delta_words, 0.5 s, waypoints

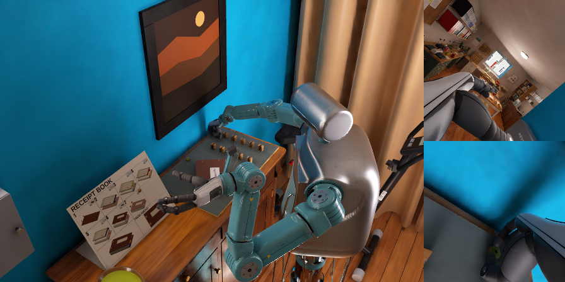R -23 1331 1858, 0 100 0, -65 0 76, 7, tips 18 31 107, 18 62 108, 6 44 66. L -134 728 793, -97 0 24, 24 0 97, 96, tips 15 12 123, 21 -106 124, 4 -106 125. Base. Camera 1339, -2 59 81, 100 3 0

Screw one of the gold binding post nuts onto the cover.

R right 12 up 30 near 11 tipaway 1 ccw 9 tipleft 1 close 7t500505497i501494497m500501497 L right 0 B500500500
